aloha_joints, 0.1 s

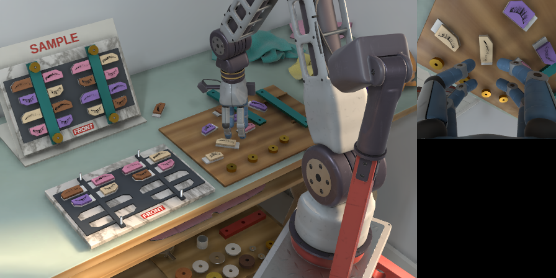R joints 33 24 124 -10 37 46, 630 -251 66, -13 -4 -99, 32 -95 0, 32, tips 19 -24 147, 18 24 147, -18 23 146, -18 -24 147. Torso joints 383. Base. Camera 94 1056 1051, 34 -73 -59, -89 -46 5
[0.578, 0.420, 2.169, -0.169, 0.644, 0.804, 0.25, 0.019, -0.024, 0.147, 0.018, 0.024, 0.147, -0.018, 0.023, 0.146, -0.018, -0.024, 0.147, 0.383, 0.000, 0.000, 0.000]

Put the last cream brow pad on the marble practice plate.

[0.573, 0.450, 2.175, -0.179, 0.608, 0.819, 0.25, 0.019, -0.024, 0.147, 0.018, 0.024, 0.147, -0.018, 0.024, 0.146, -0.018, -0.024, 0.147, 0.383, 0.000, 0.000, 0.000]
